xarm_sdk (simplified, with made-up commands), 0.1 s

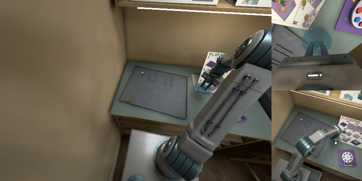R 527 -233 115, 0 0 -100, -76 -65 0, 23. Base. Camera -4 163 683, 59 11 -80, 18 -98 0
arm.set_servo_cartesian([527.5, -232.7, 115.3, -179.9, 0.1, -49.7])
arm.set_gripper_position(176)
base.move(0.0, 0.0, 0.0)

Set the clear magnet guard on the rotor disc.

arm.set_servo_cartesian([497.3, -290.9, 116.2, -180.2, -0.3, -51.2])
arm.set_gripper_position(143)
base.move(-0.1, 0.0, 0.0)
